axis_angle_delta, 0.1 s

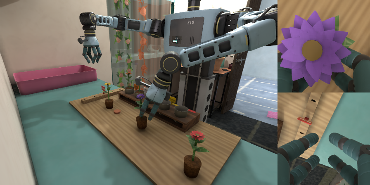R 490 -367 238, 0 0 -100, 42 -91 0, 13, tips 19 -15 131, 19 15 131, -19 14 131, -19 -14 131. L 513 111 85, 17 -30 -94, -87 -50 0, 0, tips 19 7 131, 19 -10 132, -19 -7 131, -19 6 130. Base. Camera 869 454 368, -63 -69 -36, -74 67 0

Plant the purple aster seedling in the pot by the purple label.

right position: 0.0 0.0 0.0; gripper: 1.4; thumb: 0.0 0.0 0.0; index: 0.0 0.1 0.0; ring: 0.0 -0.1 0.0
left position: -0.5 -0.3 5.5; rotation: 0.01 0.06 -1.00 1.0; gripper: 0.0; thumb: 0.0 -0.6 -0.2; index: 0.0 0.9 -0.3; middle: 0.0 0.5 -0.2; ring: 0.0 -0.5 -0.3
base: 0.0 0.0 0.0
